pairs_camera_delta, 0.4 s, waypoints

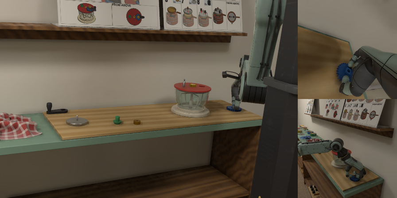R 399 43 1773, -7 96 25, 12 -24 96, 20, tips 22 29 129, 23 84 130, 8 52 89, -13 49 79. Camera 1303, 7 -96 -25

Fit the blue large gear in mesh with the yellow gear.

position x=+0 y=+1 z=+0 rotation rx=+0.1 ry=+0.0 rz=+0.0 grip=-7 thumb thumb_x=+0 thumb_y=+5 thumb_z=+0 index index_x=+1 index_y=-5 index_z=+0 middle middle_x=+0 middle_y=+0 middle_z=+0 ring ring_x=+0 ring_y=+0 ring_z=+0
